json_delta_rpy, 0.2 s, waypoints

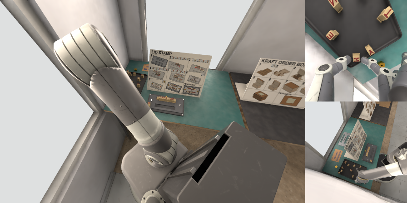R 566 -71 46, 0 0 -100, -100 10 0, 28, tips 0 -27 176, 30 125 156, 0 24 178, -30 122 159. Base. Head -42 54. Camera -5 107 679, 43 -40 -81, -68 -74 0

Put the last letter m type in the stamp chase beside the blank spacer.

{"arm": {"position": {"x": 0.1, "y": 0.1, "z": -4.1}, "rotation": {"roll": 0.0, "pitch": -0.1, "yaw": 0.0}, "thumb": {"thumb_x": 0.0, "thumb_y": 0.1, "thumb_z": 0.1}, "index": {"index_x": 0.0, "index_y": 0.1, "index_z": -0.1}, "middle": {"middle_x": 0.0, "middle_y": 0.1, "middle_z": -0.1}, "ring": {"ring_x": 0.0, "ring_y": 3.5, "ring_z": -3.4}}, "base": {"forward": 0.1, "left": 0.0, "turn_left": 0.0}}
